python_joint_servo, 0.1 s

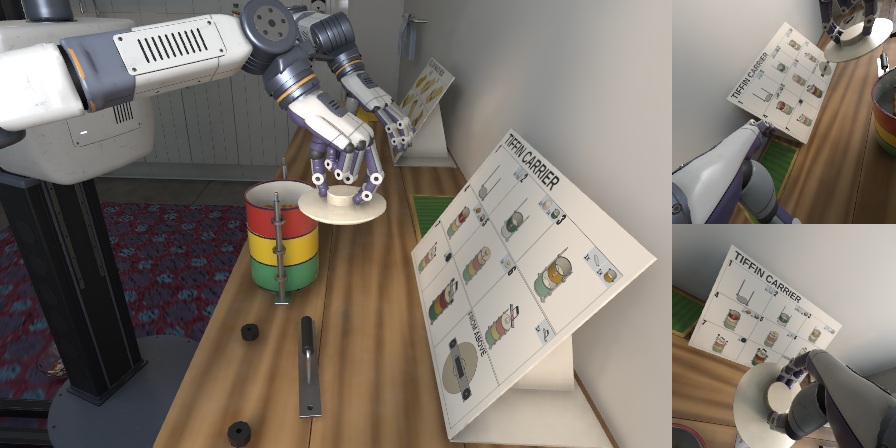R joints 99 27 -87 87 -113 76 -123, 651 -65 227, 0 0 -100, 99 10 0, 37, tips 15 18 125, 24 71 126, 7 69 125, -10 42 56, -22 42 51. L joints 109 57 -102 108 79 -60 39, 578 221 201, 0 0 -100, -96 30 0, 96, tips 15 35 108, 21 -128 108, 4 -128 109, -12 -129 106, -31 -124 85. Torso joints 629. Base. Camera 867 -586 473, -35 81 -47, 91 41 1
right.servo_j([1.722, 0.465, -1.516, 1.526, -1.980, 1.334, -2.140])
right.gripper.move(0.037)
right.move_thumb(0.015, 0.018, 0.125)
right.move_index(0.024, 0.071, 0.126)
right.move_middle(0.007, 0.069, 0.125)
right.move_ring(-0.010, 0.042, 0.056)
right.move_little(-0.022, 0.042, 0.051)
left.servo_j([1.894, 0.993, -1.779, 1.888, 1.371, -1.049, 0.680])
left.gripper.move(0.096)
left.move_thumb(0.015, 0.035, 0.108)
left.move_index(0.021, -0.128, 0.108)
left.move_middle(0.004, -0.128, 0.109)
left.move_ring(-0.012, -0.129, 0.106)
left.move_little(-0.031, -0.124, 0.085)
torso.move(0.629)
base.move(0.000, 0.000, 0.000)

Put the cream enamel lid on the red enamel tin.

right.servo_j([1.781, 0.458, -1.490, 1.666, -1.944, 1.441, -2.020])
right.gripper.move(0.022)
right.move_thumb(0.016, 0.031, 0.123)
right.move_index(0.023, 0.064, 0.125)
right.move_middle(0.006, 0.064, 0.123)
right.move_ring(-0.010, 0.042, 0.057)
right.move_little(-0.021, 0.041, 0.052)
left.move_little(-0.030, -0.124, 0.084)
